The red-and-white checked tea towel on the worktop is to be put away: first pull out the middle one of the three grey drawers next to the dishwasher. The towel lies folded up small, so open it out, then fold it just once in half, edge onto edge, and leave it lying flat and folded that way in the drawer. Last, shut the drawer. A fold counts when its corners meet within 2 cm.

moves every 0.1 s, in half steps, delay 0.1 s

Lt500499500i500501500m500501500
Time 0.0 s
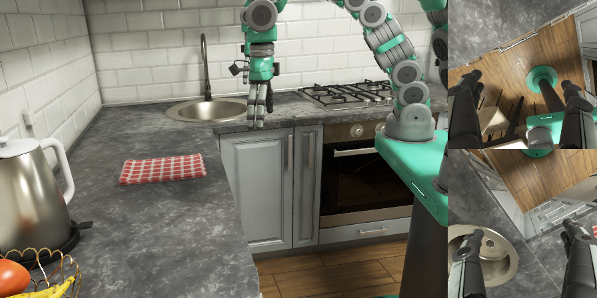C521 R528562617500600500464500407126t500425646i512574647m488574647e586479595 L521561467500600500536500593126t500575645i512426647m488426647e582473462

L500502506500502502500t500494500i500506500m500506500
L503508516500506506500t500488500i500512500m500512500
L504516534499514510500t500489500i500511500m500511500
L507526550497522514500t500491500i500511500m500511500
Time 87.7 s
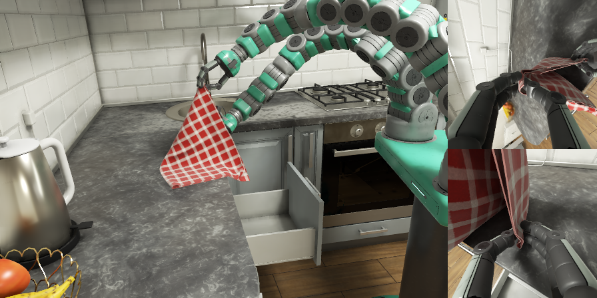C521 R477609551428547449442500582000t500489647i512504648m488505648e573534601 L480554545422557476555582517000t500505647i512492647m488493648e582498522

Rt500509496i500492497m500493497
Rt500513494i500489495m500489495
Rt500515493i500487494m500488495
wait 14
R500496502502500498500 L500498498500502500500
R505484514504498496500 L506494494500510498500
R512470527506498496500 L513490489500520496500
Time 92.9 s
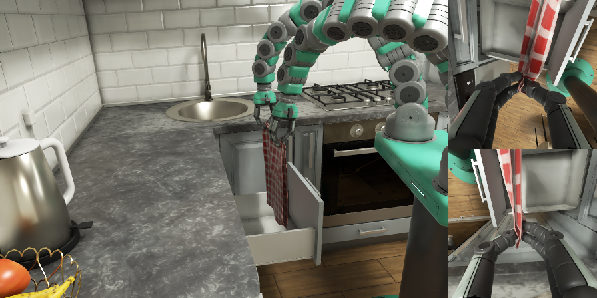C521 R538611603500600499401500490000t500490646i512503648m488504647e578498580 L545611549483598497595517526000t500505646i512491647m488493648e580507503

hold
hold
hold
hold
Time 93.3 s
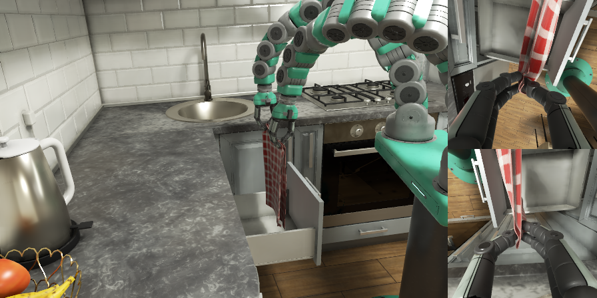C521 R538611603500600500401500490000t500490646i512503648m488504647e578498580 L545611549483599498595517526000t500505646i512491647m488493648e579508502

hold
hold
hold
hold
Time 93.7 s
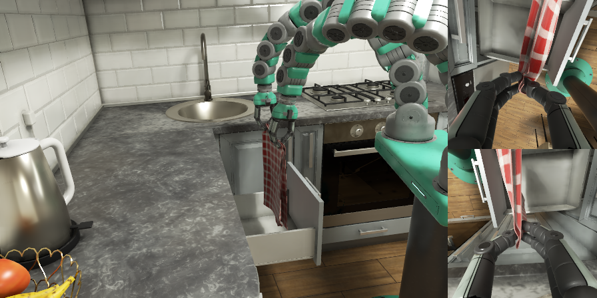C521 R538611603500600500401500490000t500490646i512503648m488504647e578498580 L545611549483599498595517526000t500505646i512491647m488493648e579508502

hold
hold
hold
hold
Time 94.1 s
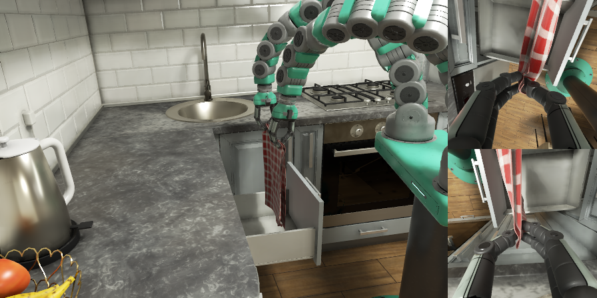C521 R538611603500600500401500490000t500490646i512503648m488504647e578498580 L545611549483599498595517526000t500505646i512491647m488493648e579508502

hold
hold
hold
hold
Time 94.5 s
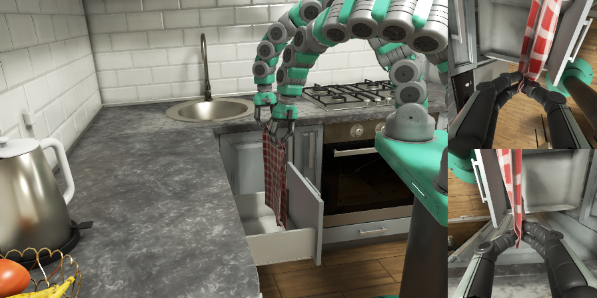C521 R538611603500600500401500490000t500490646i512503648m488504647e578498580 L545611549483599498595517526000t500505646i512491647m488493648e579508502

hold
R508508502502502498500 L508508500
R518518503 L520518501500498498500
R532530504502500496500 L534530504500500496500
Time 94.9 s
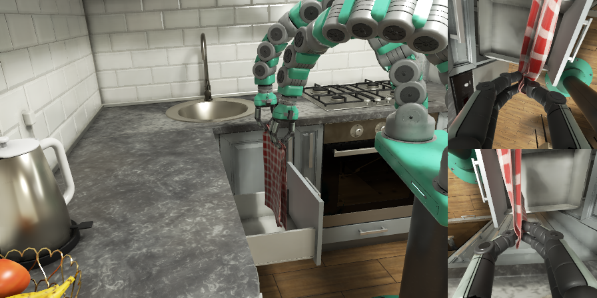C521 R540613603500600500400501491000t500490646i512503648m488504647e578499579 L547613549483599498595517527000t500505646i512491647m488493648e579508503

R544540505502500494500 L544542503500500494500
R552548505502500494500 L552550503500500492500
R554552507502502492500 L554552505502500492500e503520518
R554552507502502492500 L556552507502500492500
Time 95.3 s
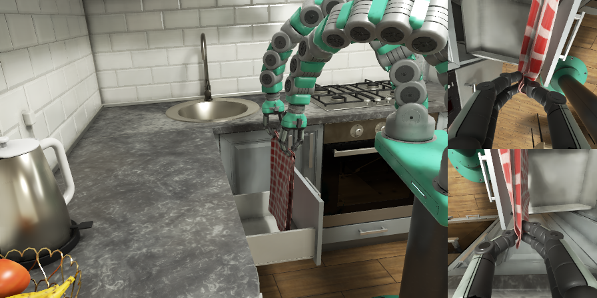C521 R549621604504600501400504491000t500490646i512503648m488504647e579502580 L556621550487599498596513526000t500505646i512491647m488493648e580512505

R552552507502502494500 L554552505502500492500
R544556505502500494500 L542554506502500494500
R528560502502500494500 L526560502502500496500
R502564502 L504566498
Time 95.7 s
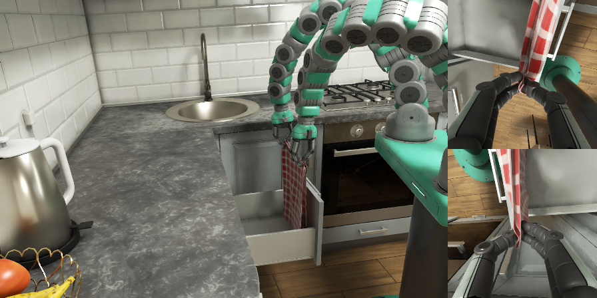C521 R559633606509600502401510492000t500490646i512503648m488504647e577508583 L566633552492600499596508526000t500505646i512491647m488493648e581517509

R480566499500500502500 L482570497500500500500
R460568494498500506500 L458568496500500506500
R440566493499500510500 L439568491499500512500
R423564492497500514500 L425566490499500516500e480544539
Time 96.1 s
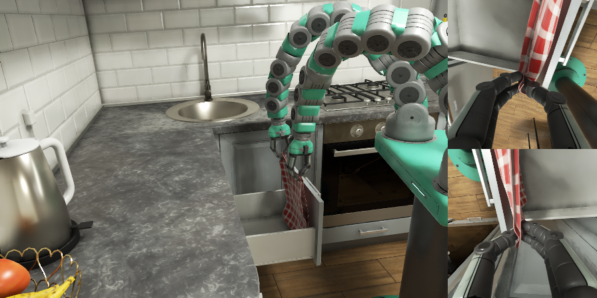C521 R552650605507600502401507492000t500490646i512503648m488504647e568523586 L559649551488599498596512526000t500505646i512491647m488493648e576529516

R415566491495500516500 L417568491499500518500e480546543
R415566491495500518500 L415568489497500520500
R415568493497500518500 L415570491497502520500
R417570493497502520500 L415572491499504520500
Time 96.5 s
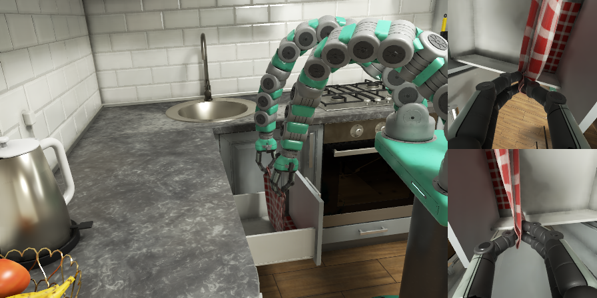C521 R536662603497600499400497492000t500490646i512503648m488504647e561533590 L543662549477597496594523526000t500505646i512491647m488493648e572537523

R421574491495502520500 L415576491499504518500
R419572493497502520500 L419574491497504516500
R421576491497502518500 L421576491497504516500
R423574492497502518500 L419574493499504516500
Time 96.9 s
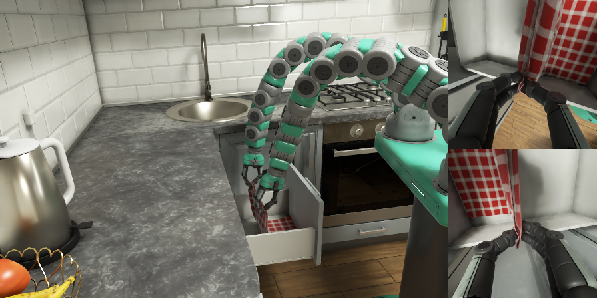C521 R519678600485599496401485494000t500490646i512503648m488504647e553549594 L526678547466594494591534522000t500505646i512491647m488493648e566553530

R424572494497502518500 L423576492499504516500
R430572494497502516500 L427574492499504514500
R436572494499502514500 L429570492499504510500
R440570495501500514500 L435570492498504508500
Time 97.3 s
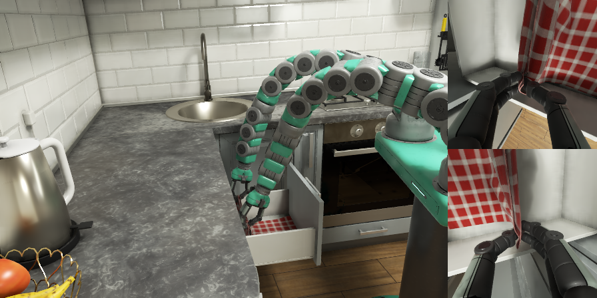C521 R502696598474596494403474496000t500490646i512503648m488504647e545572596 L509696544458590494588543519000t500505646i512491647m488493648e560575534

R440566495501500512500 L434568496499502510500
R442566493501502510500 L438568494498502508500
R444562493499500512500e483578489 L440562493498502508500
R452556493499500510500e488572495 L450558493
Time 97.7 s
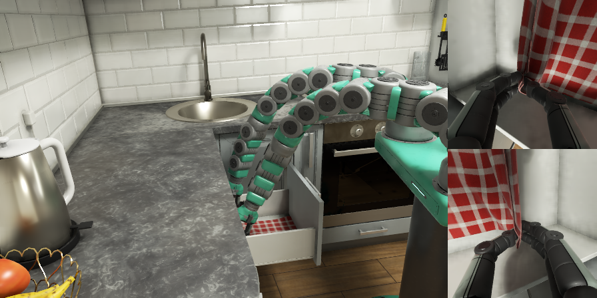C521 R490711597468595494405468496000t500490646i512503648m488504647e541589593 L497711543454588493587547517000t500505646i512491647m488493648e555593534

R456546497500500508500 L456548497500502506500
R466540494500500506500 L464542494
R470532498500500506500 L470532498500502504500
R478522497500500506500 L478526497
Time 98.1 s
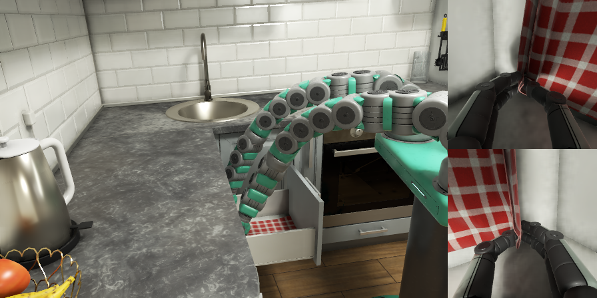C521 R483719596465593494407464496000t500490646i512503648m488504647e540599591 L490719542452587493586549517000t500505646i512491647m488493648e552602532

R486516499 L486518499
hold
hold
L496498500
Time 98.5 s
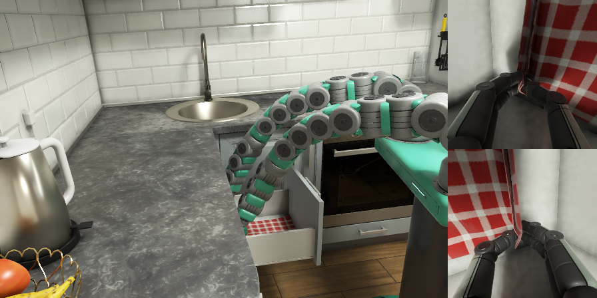C521 R481722596463593494407463496000t500490646i512503648m488504647e539604590 L488722542451587493586549516000t500505646i512491647m488493648e551607531

L496498500500500502500
L498500500
hold
R498500500
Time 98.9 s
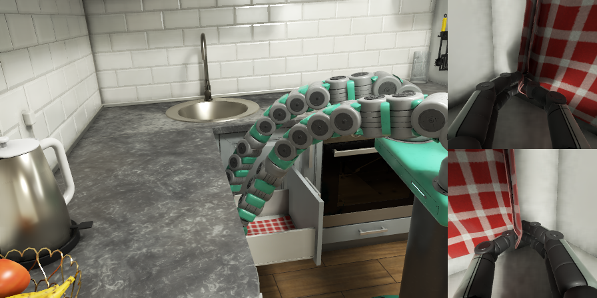C521 R481722596463593494407463496000t500490646i512503648m488504647e539604590 L488722542451587493585550516000t500505646i512491647m488493648e551608531

Rt500514494i500489495
Rt500508496i500495497m500495497 Lt500493496i500506497m500506497
Rt500498498i500507498m500506498 Lt500506498i500497498m500496498
Rt500490499i500515499m500514499 Lt500514499i500490499m500489499
Rt500489500i500515499m500514500 Lt500515500i500489500m500488500
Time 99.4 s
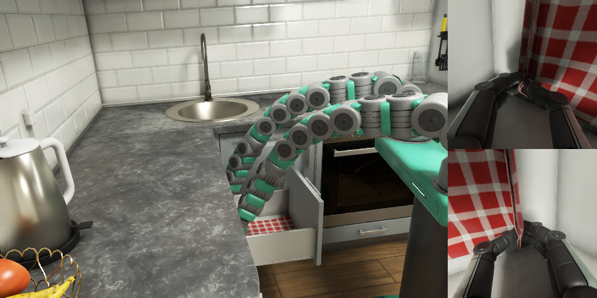C521 R480722596463593494407463496000t500489645i512506647m488507646e539604590 L488722542451587493585550516000t500508645i512490646m488491647e551608531

R500500500 Lm500491500
Ri500505500 Lt500504500i500497500m500496500
Rt500499500m500501500 Lm500499500
hold
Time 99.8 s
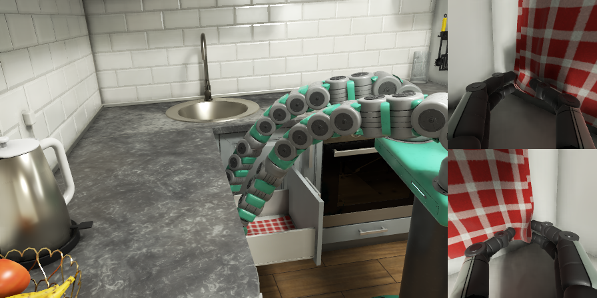C521 R480722596463593494407463496023t500479646i512519646m488519647e539604590 L487722542450587493585550516022t500520645i512481647m488481647e551608531

hold
R498500500 L498500500
R496500500 L496500498
R494500498500498502500 L492500498
R490502499 L490500499500500502500
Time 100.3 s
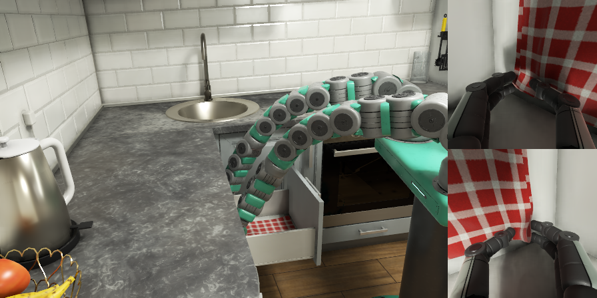C521 R480722596463593494407462496023t500480646i512519646m488519647e539604590 L487722542451587493585550516022t500520645i512481646m488481647e551608531

R488502499500500502500 L488502499
R490500499500500504500 L490502499
R492498496 L490498499500500502500
R496486500 L496486500
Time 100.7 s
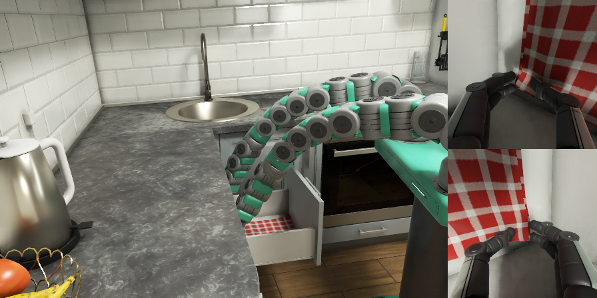C521 R478722595461592494408460496023t500480646i512519646m488519647e539606590 L484722541450586493585551516022t500520645i512481646m488481647e550609530

R502470502 L504470500
R514452503 L514452501
R524438505500500498500 L524436505500498498500
R546432503500500492500 L544428505502498494500
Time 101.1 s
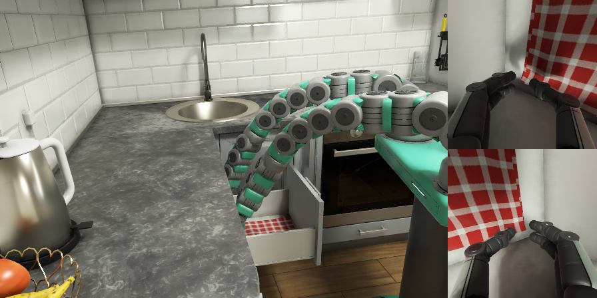C521 R480713596461592494408460495023t500480646i512519646m488519647e540595592 L487712542449586494584551516022t500520645i512481646m488481647e551598531

R556420505499500488500 L558422505502498492500
R568420504499500486500 L568418504500498492500
R570418506499500486500 L570416506500496492500
R568420506499500484500 L570420504501496490500
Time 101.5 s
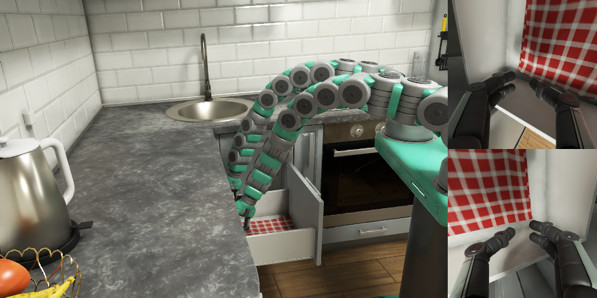C521 R491698597467594494406466496023t500479646i512519646m488519647e542579594 L499698544453588495586547518022t500520645i512481646m488481647e554582533

R566428506499500484500 L564426502501496490500
R548444507501500488500 L548442503e524434493
R534466504 L534466500498498494500e516462491
R516482501500500494500 L516480501e508480496
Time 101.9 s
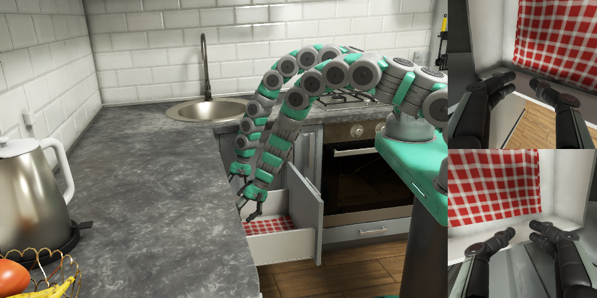C521 R503684599474596495404474496023t500480646i512519646m488519647e547561596 L510684545457590495588543520022t500520645i512481646m488481647e560564533

L506494500e502492500
Le500500502
L500502498500500500500
R498500500
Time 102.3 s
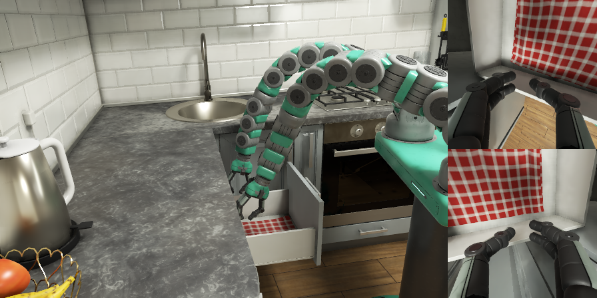C521 R505682599476597495403476496023t500480646i512519646m488519647e548558595 L512682545458591494588542520022t500520645i512481646m488481647e561562532

L500500500
L502500500
L510500495500504496500
L522500491498508492500
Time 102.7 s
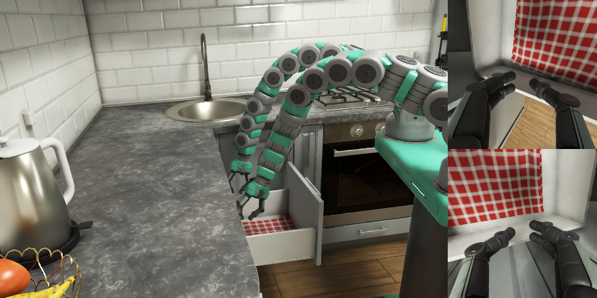C521 R505682599476597495403476496023t500480646i512519646m488519647e548558595 L512682545458591495589542520022t500520645i512481646m488481647e561562532

L539498484495516486500
L555498475493522480500
L562500468491524477500
L566498468491524475500
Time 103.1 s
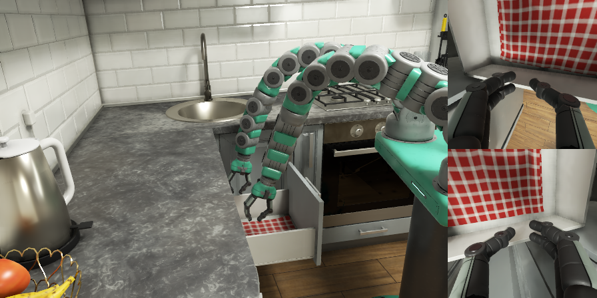C521 R505682599476597495403476496023t500480646i512519646m488519647e548558595 L522682541468595496594532507022t500520645i512481646m488481647e561558528

L566498470491526475500
L570500470491526475500
L574506468491524475500
L578510465493522476500
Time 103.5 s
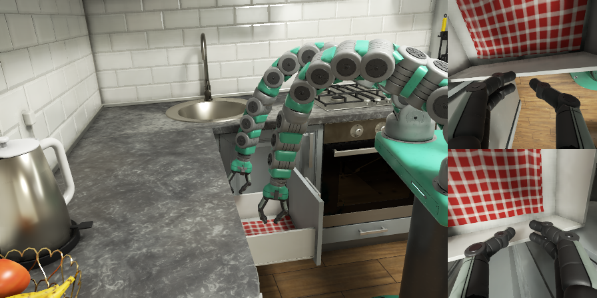C521 R505682599476597495403476496023t500480646i512519646m488519647e548558595 L536682535484599494598515487022t500520645i512481646m488481647e560555520

L582512463493522476500
L582514463491522478500
L578516465493520480500
L572520468493518480500
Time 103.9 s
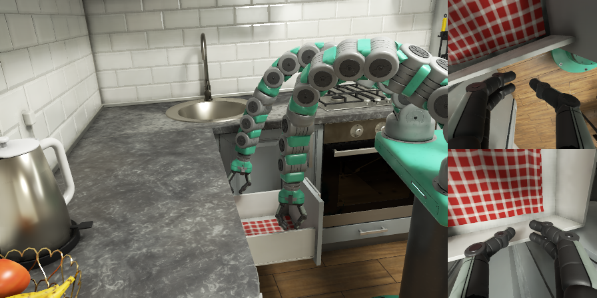C521 R505682599476597495403476496023t500480646i512519646m488519647e548558595 L554685527498599490596499471022t500520645i512481646m488481647e561555515

L557528475495514484500
L537536484497510490500
L518534491498504494500
L506526498
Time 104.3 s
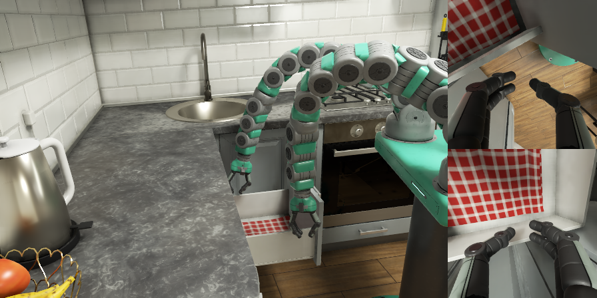C521 R505682599476597495403476496023t500480646i512519646m488519647e548558595 L564692522507599487592489462022t500520645i512481646m488481647e561562515

L502514500
hold
hold
R494514496500500504500 L494494502504498504500
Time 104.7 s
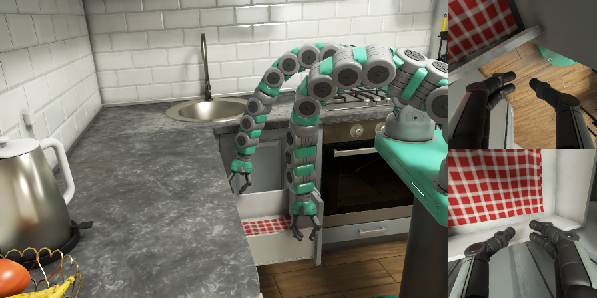C521 R505682599476597495403476496023t500480646i512519646m488519647e548558595 L565694522507599487592488463022t500520645i512481646m488481647e561564515

R484532493500500506500 L488486507508494506500e494480498
R471558488500500508500 L479474511513486509500e494466496
R459578484503502512500 L465466516515482515500
R455592483503504516500 L447468527517478519500
